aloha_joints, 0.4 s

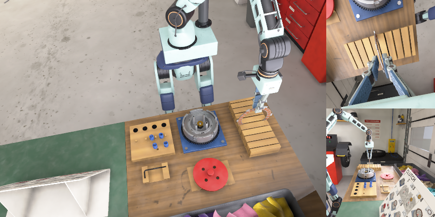R joints -56 38 -42 99 30 55 91, 488 216 154, 0 0 -100, -100 -1 0, 14. Torso joints 430. Base. Camera 1024 -134 903, -63 -2 -77, 13 98 -13
[-0.972, 0.667, -0.728, 1.726, 0.531, 0.953, 1.596, 0.10, 0.430, 0.000, 0.000, 0.000]

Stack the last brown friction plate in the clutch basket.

[-0.972, 0.668, -0.728, 1.726, 0.531, 0.952, 1.596, 0.00, 0.430, 0.000, 0.000, 0.000]
